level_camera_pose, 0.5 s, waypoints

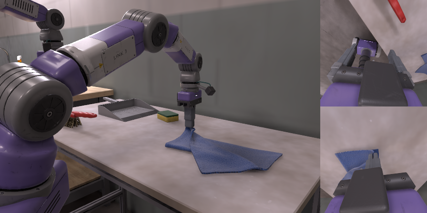R 105 270 916, 0 100 0, 57 0 82, 2. L -365 124 903, 0 100 0, 100 0 2, 94. Camera 323, 0 22 98, 100 1 0
R526568479500600500557500582002 L409531476500600500600500502094

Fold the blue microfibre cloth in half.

R527573480500600500557500582014
